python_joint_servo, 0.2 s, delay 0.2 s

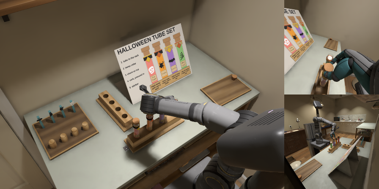R joints -16 -7 5 120 -47 76 152, 411 -21 178, 47 -13 -88, -27 -96 0, 13, tips 13 21 104, 13 56 105, 6 37 53. Torso joints 504. Base. Camera -71 432 960, 55 -39 -74, -58 -82 0
arm.servo_j([-0.274, -0.124, 0.083, 2.100, -0.813, 1.323, 2.644])
arm.gripper.move(0.013)
arm.move_thumb(0.013, 0.021, 0.104)
arm.move_index(0.013, 0.056, 0.105)
arm.move_middle(0.006, 0.037, 0.053)
torso.move(0.504)
base.move(0.000, 0.000, 0.000)

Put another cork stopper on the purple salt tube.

arm.servo_j([-0.273, -0.114, 0.086, 2.131, -0.821, 1.296, 2.675])
arm.gripper.move(0.000)
arm.move_thumb(0.014, 0.038, 0.099)
arm.move_index(0.015, 0.039, 0.100)
